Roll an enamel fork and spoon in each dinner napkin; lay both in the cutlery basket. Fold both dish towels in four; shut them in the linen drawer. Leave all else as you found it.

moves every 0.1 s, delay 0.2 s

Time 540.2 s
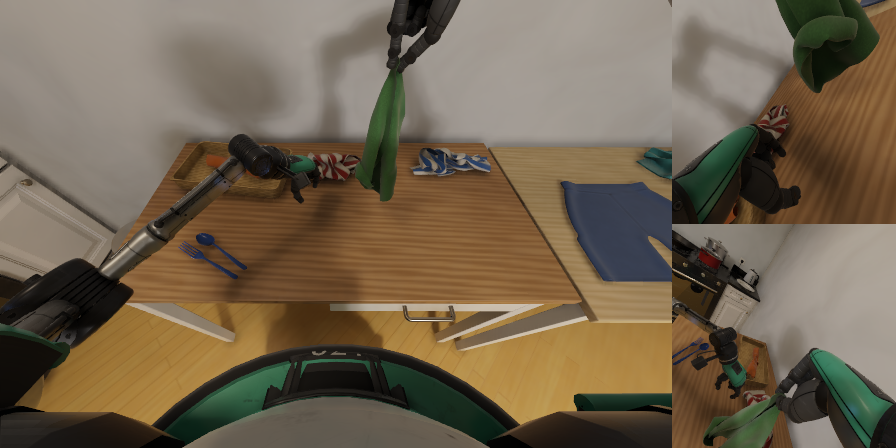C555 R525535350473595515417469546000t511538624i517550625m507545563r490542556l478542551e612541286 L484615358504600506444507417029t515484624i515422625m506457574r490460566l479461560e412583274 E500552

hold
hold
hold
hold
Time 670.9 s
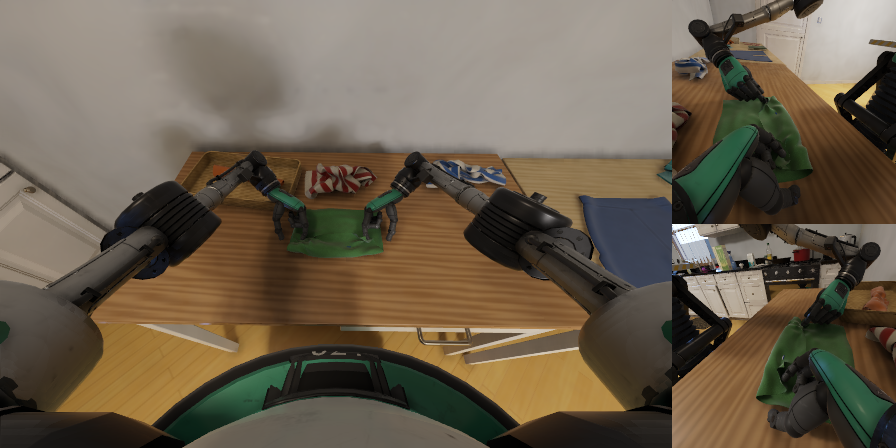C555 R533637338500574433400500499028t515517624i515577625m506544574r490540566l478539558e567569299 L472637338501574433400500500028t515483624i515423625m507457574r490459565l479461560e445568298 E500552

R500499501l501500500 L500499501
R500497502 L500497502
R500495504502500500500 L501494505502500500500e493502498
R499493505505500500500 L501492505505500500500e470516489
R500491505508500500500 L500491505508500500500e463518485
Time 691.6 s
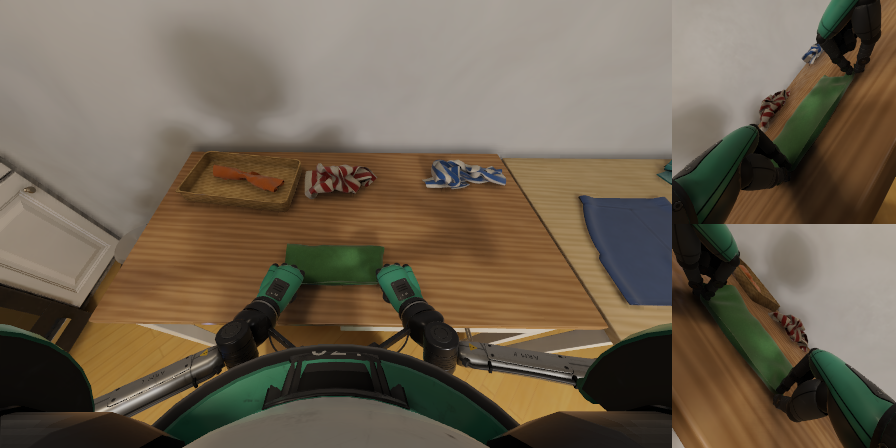C555 R532638304500592540466462586000t515538625i517552626m506545563r490543556l478542551e620574246 L479639304500591541460537416000t509458625i517449626m507455562r490457556l478459551e396583224 E500552

Rt501517494i503481492l500500501 Lt507480493i503518492m500500501r499500501
Rt501508497i502492497m500499504r500499502l501499503 Lt507491497i501508497m500502503r500502504l501501502
Rt500495499i499507499m500500506r500498506l501497504 Lt506508500i499492500m500501508r500504505l501502505
Rt499489500i497516500m500498509r500497509l501498507 Lt506515500i498485500m500501507r500502508l501502508
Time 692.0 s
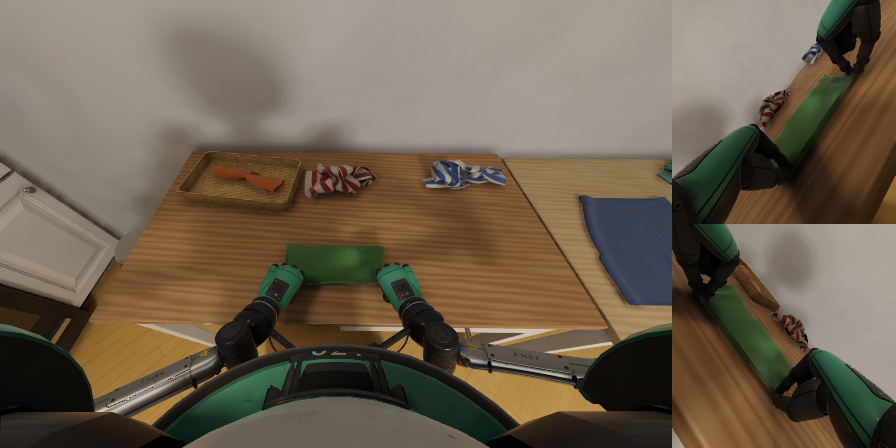C555 R532638304500592540466462586000t516538625i518552626m506545563r490543556l478542551e620574246 L479639304500591541460537416000t509458625i517449626m507455563r490457556l478459551e396583224 E500552

Rt499488500i497516499m500499508l500499504 Lt507516499i498483499m500500506r500501506
Rt499489501i498511500m500498504r500499505l500500502 Lt505516499r500500504
Rt499490501i499503500m500500502l500500502 Lt504514500i500496500m500500502r500500502
Lt503513501m499500502l500500501
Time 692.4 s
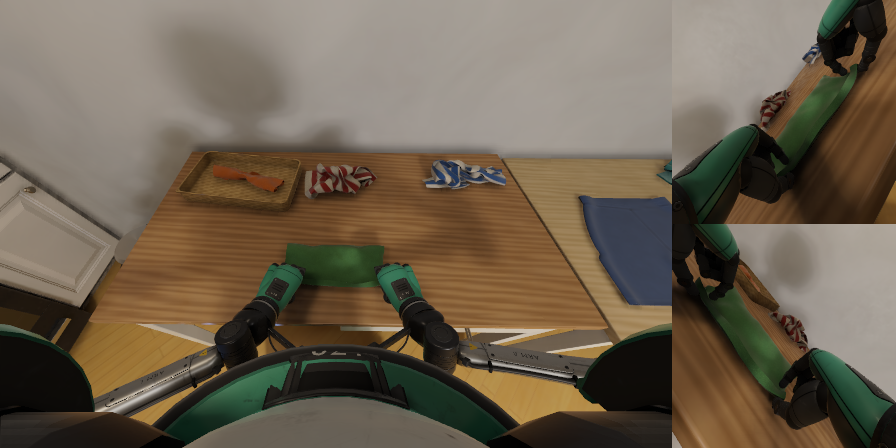C555 R532638305500592540466462586008t515532623i515566625m506543573r490540565l479540557e620574246 L479638304500591541460538416006t514467623i515434625m507456571r490460564l479461559e395583224 E500552

Rt500491501 Lt502512501
R500501498t500491501 L500501498t502512502i500501500m500500502
R500501497498500500500t500490502i500499500 L499501496497500500500
R500500495491500500500 L499501495491500500500t501510503
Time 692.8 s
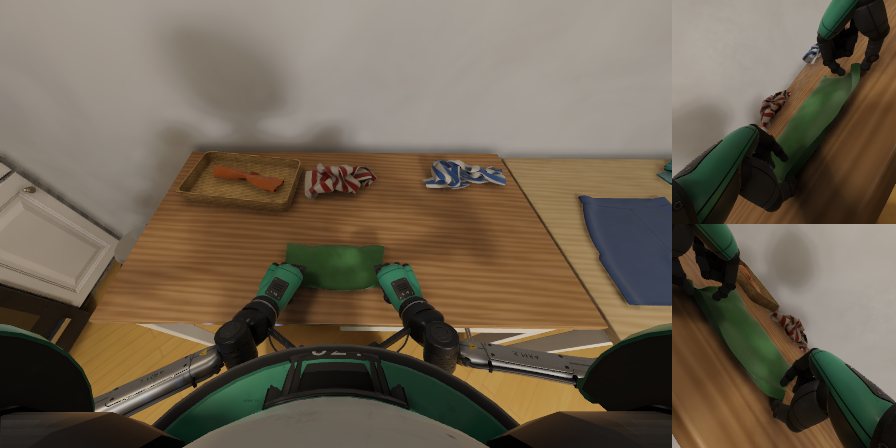C555 R532638305500592540466462586011t515529623i515568625m506543574r490540566l479540559e620574246 L479638304500591541460538416013t516472622i516432625m506457573r490460566l479461560e395583224 E500552

R500499493485500500500t500491502 L500500493486500500500
R500499490483499500500 L501499490483500500500t500508503
R500497489483500500500 L500498488482500500500
R500493489484500500500 L500494488483500500500t500503501
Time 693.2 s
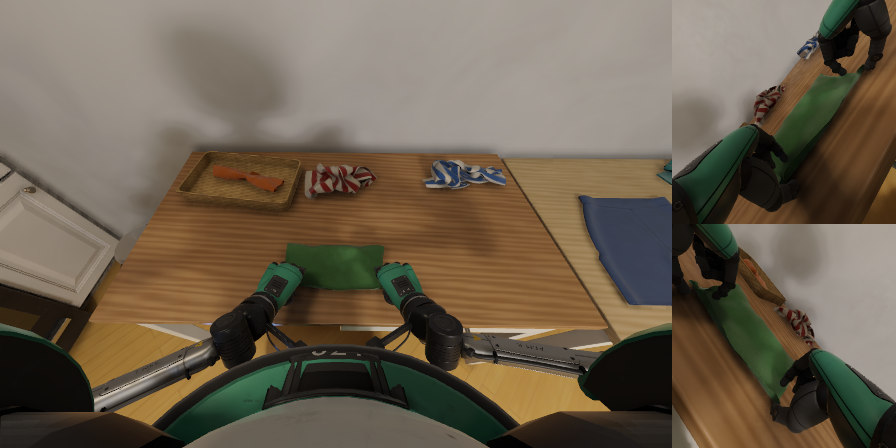C555 R532637302500596527466475590016t514524625i515567625m506543574r490540566l479540559e621572247 L479637301500596529460526412018t516478624i516432625m507456574r490460566l479461560e394582227 E500552

R501487492487500500500t500504500 L500489491487500500500t499495500
R506481497t500506499e509482506 L501482496t499492499
R507481501t500506499e508483504 L501480500498501500500t499492499
R505489502499500500500e505490501 L500487500
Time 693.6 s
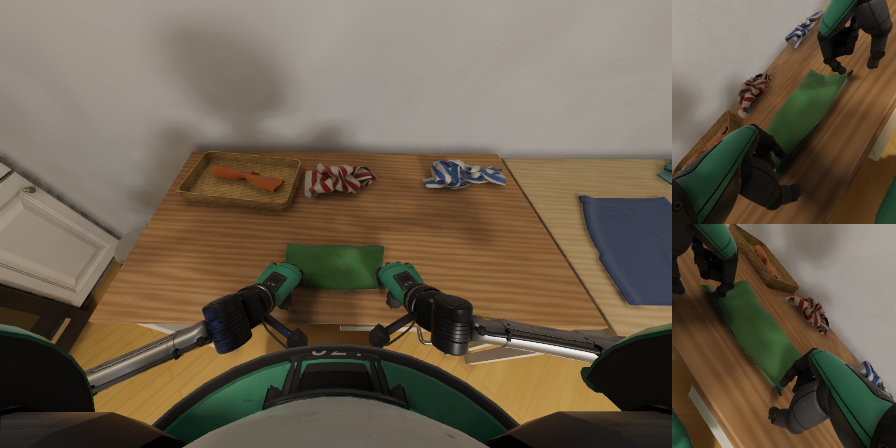C555 R533634297500600508466493594019t515522625i515567625m506543574r490540566l479540559e622569250 L479635296500600508460508409020t516480625i516432625m507456574r490460566l479461560e393581231 E500552

Rt500502500
L500499500
hold
hold
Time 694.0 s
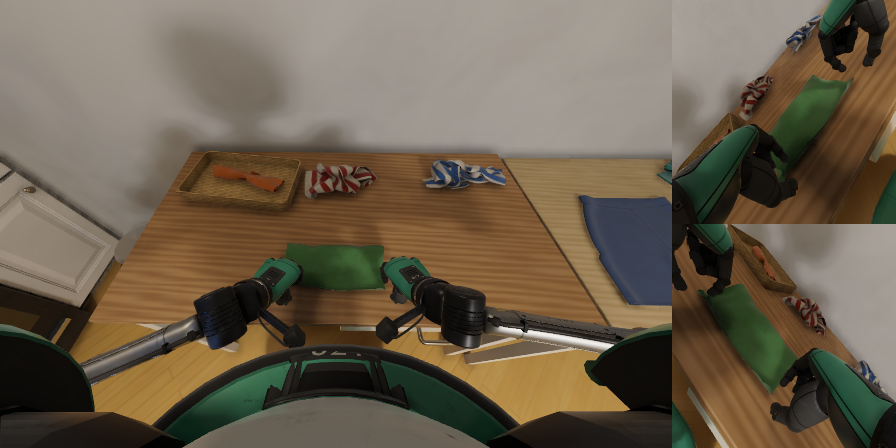C555 R535630298500600506465494594014t515527624i515567625m506543574r490540566l479540559e624564251 L479630296500600507459507409014t515474625i516432625m507456574r490460566l479461560e391579233 E500552

hold
L501500501
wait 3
R508497505500499501500 L505495508499497500500
R508496506 L508492515499494499500
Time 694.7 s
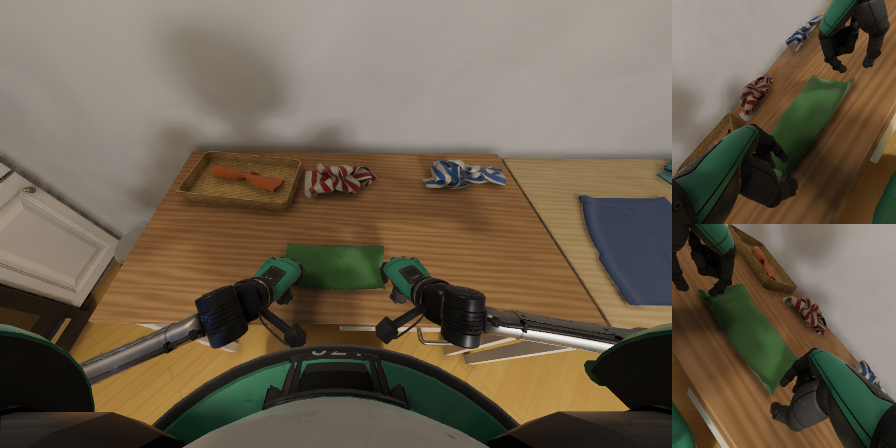C555 R535630298500600506465494594013t515527624i515567625m506543574r490540566l479540559e624564251 L479630297500600507459507409014t515474625i516432625m507456574r490460566l479461560e392580233 E500552

R505498504 L507493513
L503497505500498500500
L500499501
hold
